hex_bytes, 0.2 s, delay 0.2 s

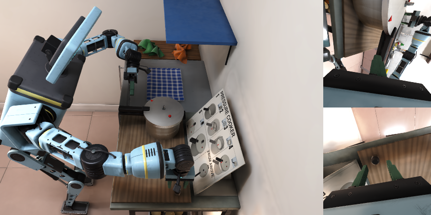R 115 992 522, -1 100 0, -100 -1 -2, 54. L -108 920 997, 3 50 -86, 1 -87 -50, 0. Base. Camera 1954, 4 71 70, 100 -5 0

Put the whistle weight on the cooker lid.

800800800800800800830800800800800800800FFF800800800
